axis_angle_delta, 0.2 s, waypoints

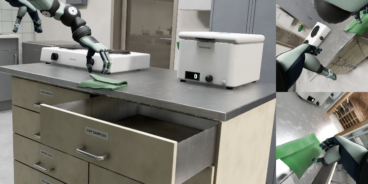R 558 -213 218, 2 -2 -100, 28 -96 3, 44, tips 12 11 105, 18 67 106, 4 68 105, -10 68 102. L 460 36 338, 0 0 -100, -100 0 0, 81, tips 13 10 103, 18 -89 104, 3 -89 105, -11 -90 102. Camera -292 -1030 388, 78 59 -20, 61 -79 5

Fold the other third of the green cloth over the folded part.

right position: 0.4 0.3 -0.1; rotation: -0.12 -0.07 0.99 14.1; gripper: 4.4; thumb: 0.0 0.0 0.0; index: 0.0 0.0 0.0; middle: 0.0 0.0 0.0; ring: 0.0 0.0 0.0
left position: 0.0 0.0 0.0; rotation: 1.00 0.06 0.02 0.1
